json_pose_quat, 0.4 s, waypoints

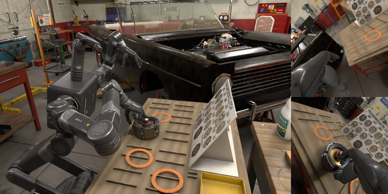R 385 -78 95, 0 0 -100, 95 32 0, 34, tips 15 23 124, 24 72 126, 6 72 125, -10 40 66, -21 39 60. L 291 412 252, 0 0 -100, -100 0 0, 96, tips 15 12 123, 21 -106 124, 4 -106 125, -13 -107 122, -28 -104 102. Base. Camera 556 -1014 642, -11 91 -40, 99 11 -3
{"right": {"position": [0.385, -0.078, 0.095], "rotation": [0.000, 0.585, 0.811, -0.002], "gripper": 0.034, "thumb": [0.015, 0.023, 0.124], "index": [0.024, 0.072, 0.126], "middle": [0.006, 0.072, 0.125], "ring": [-0.010, 0.040, 0.066], "little": [-0.021, 0.039, 0.060]}, "left": {"position": [0.291, 0.412, 0.252], "rotation": [0.001, 0.707, -0.707, 0.000], "gripper": 0.096, "thumb": [0.015, 0.012, 0.123], "index": [0.021, -0.106, 0.124], "middle": [0.004, -0.106, 0.125], "ring": [-0.013, -0.107, 0.122], "little": [-0.028, -0.104, 0.102]}, "base": [0.000, 0.000, 0.000]}

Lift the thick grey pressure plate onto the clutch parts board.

{"right": {"position": [0.385, -0.077, 0.076], "rotation": [0.000, 0.591, 0.807, -0.003], "thumb": [0.015, 0.022, 0.124]}}
